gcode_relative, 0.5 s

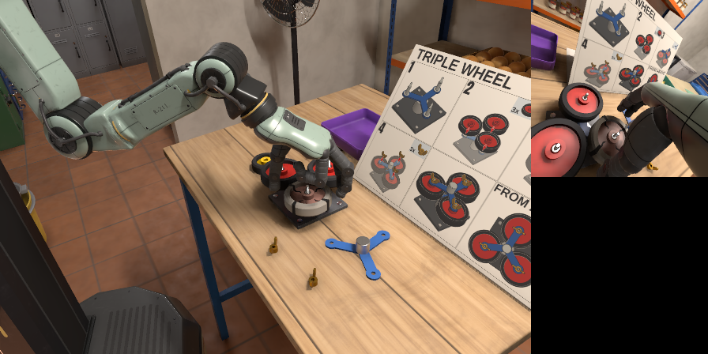R 613 -220 928, 1 -1 -100, 94 -35 1, 104, tips 19 -6 149, 31 118 150, 8 118 150, -13 48 79. Camera 476 -818 1377, 8 82 -57, 98 -16 -9

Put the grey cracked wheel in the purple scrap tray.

G91 G1 X0.6 Y-0.4 Z-19.5 A0.0 B0.0 C0.0 S104.0
